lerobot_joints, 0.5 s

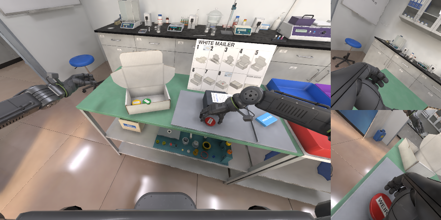R joints 81 70 -90 110 110 -54 -45, 455 -224 830, 0 0 -100, 25 97 0, 71, tips 12 -2 105, 18 81 105, 3 81 105, -11 81 102, -23 78 90. L joints 85 81 -94 101 38 -8 131, 611 362 967, 59 -75 -29, -79 -62 2, 53, tips 13 -6 104, 18 -72 105, 3 -72 105, -10 -72 102, -23 -74 92. Torso joints 605. Base. Head 0 48. Camera 132 0 1273, 67 0 -75, 0 -100 0
{"right_j1.pos": 81.4, "right_j2.pos": 69.5, "right_j3.pos": -90.3, "right_j4.pos": 109.8, "right_j5.pos": 109.8, "right_j6.pos": -54.3, "right_j7.pos": -44.8, "right_grip.pos": 88, "right_thumb_x.pos": 12.1, "right_thumb_y.pos": -2.4, "right_thumb_z.pos": 104.6, "right_index_x.pos": 17.8, "right_index_y.pos": 80.8, "right_index_z.pos": 105.5, "right_middle_x.pos": 3.3, "right_middle_y.pos": 80.9, "right_middle_z.pos": 105.1, "right_ring_x.pos": -10.8, "right_ring_y.pos": 81.2, "right_ring_z.pos": 102.2, "right_little_x.pos": -22.7, "right_little_y.pos": 78.4, "right_little_z.pos": 90.4, "left_j1.pos": 85.2, "left_j2.pos": 80.9, "left_j3.pos": -94.3, "left_j4.pos": 100.8, "left_j5.pos": 38.4, "left_j6.pos": -8.3, "left_j7.pos": 130.6, "left_grip.pos": 66, "left_thumb_x.pos": 12.6, "left_thumb_y.pos": -6.4, "left_thumb_z.pos": 104.4, "left_index_x.pos": 17.6, "left_index_y.pos": -71.9, "left_index_z.pos": 105.3, "left_middle_x.pos": 3.3, "left_middle_y.pos": -72.0, "left_middle_z.pos": 105.3, "left_ring_x.pos": -10.2, "left_ring_y.pos": -72.5, "left_ring_z.pos": 102.0, "left_little_x.pos": -23.2, "left_little_y.pos": -74.5, "left_little_z.pos": 91.9, "t1.pos": 604.7, "forward.pos": 0.0, "left.pos": 0.0, "turn_left.pos": 0.0, "pan.pos": -0.1, "tilt.pos": 48.1}

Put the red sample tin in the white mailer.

{"right_j1.pos": 80.3, "right_j2.pos": 69.4, "right_j3.pos": -90.6, "right_j4.pos": 109.7, "right_j5.pos": 109.2, "right_j6.pos": -53.1, "right_j7.pos": -45.2, "right_grip.pos": 84, "right_thumb_x.pos": 12.1, "right_thumb_y.pos": -0.4, "right_thumb_z.pos": 104.6, "right_index_x.pos": 17.8, "right_index_y.pos": 78.7, "right_index_z.pos": 105.4, "right_middle_x.pos": 3.3, "right_middle_y.pos": 77.9, "right_middle_z.pos": 105.1, "right_ring_x.pos": -10.8, "right_ring_y.pos": 78.2, "right_ring_z.pos": 102.2, "right_little_x.pos": -22.7, "right_little_y.pos": 75.5, "right_little_z.pos": 91.4, "left_j1.pos": 85.2, "left_j2.pos": 80.9, "left_j3.pos": -94.3, "left_j4.pos": 100.8, "left_j5.pos": 38.4, "left_j6.pos": -8.3, "left_j7.pos": 130.6, "left_grip.pos": 65, "left_thumb_x.pos": 12.7, "left_thumb_y.pos": -6.2, "left_thumb_z.pos": 104.4, "left_index_x.pos": 17.6, "left_index_y.pos": -71.9, "left_index_z.pos": 105.3, "left_middle_x.pos": 3.2, "left_middle_y.pos": -72.4, "left_middle_z.pos": 105.2, "left_ring_x.pos": -10.3, "left_ring_y.pos": -72.7, "left_ring_z.pos": 102.0, "left_little_x.pos": -23.3, "left_little_y.pos": -74.6, "left_little_z.pos": 91.9, "t1.pos": 604.7, "forward.pos": 0.0, "left.pos": 0.1, "turn_left.pos": 0.0, "pan.pos": -0.2, "tilt.pos": 48.1}
